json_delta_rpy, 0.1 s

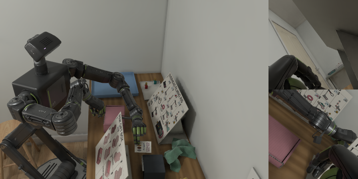R 322 41 195, -8 -3 -100, 92 39 -9, 11, tips 15 34 124, 24 60 125, 6 60 125, -10 40 66, -22 39 59. L 596 -30 144, 36 -77 -53, -22 48 -85, 0, tips 15 -39 123, 23 -51 125, 6 -50 125, -10 -43 56, -22 -42 50. Base. Camera 904 -964 1142, -28 78 -56, 94 35 3

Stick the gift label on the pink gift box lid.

{"right": {"position": {"x": -0.3, "y": 0.8, "z": 0.1}}, "left": {"position": {"x": -12.7, "y": 18.4, "z": 3.3}}}
